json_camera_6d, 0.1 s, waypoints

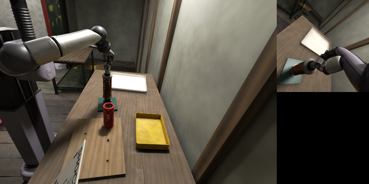R -177 -146 736, -11 86 49, 30 -44 85, 11, tips 13 29 104, 20 52 105, 5 52 105, -8 35 48. Base. Camera 539, 12 -86 -50
{"arm": {"position": [-0.177, -0.146, 0.736], "rotation": [-0.947, -0.244, 0.209, 0.300, -0.440, 0.846], "gripper": 0.011, "thumb": [0.013, 0.029, 0.104], "index": [0.020, 0.052, 0.105], "middle": [0.005, 0.052, 0.105], "ring": [-0.008, 0.035, 0.048]}, "base": [0.000, 0.000, 0.000]}

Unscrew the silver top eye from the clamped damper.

{"arm": {"position": [-0.177, -0.146, 0.735], "rotation": [-0.872, 0.155, -0.465, -0.476, -0.490, 0.730], "gripper": 0.000, "thumb": [0.014, 0.045, 0.098], "index": [0.019, 0.042, 0.102], "middle": [0.005, 0.043, 0.101], "ring": [-0.008, 0.035, 0.048]}, "base": [0.000, 0.000, -0.001]}
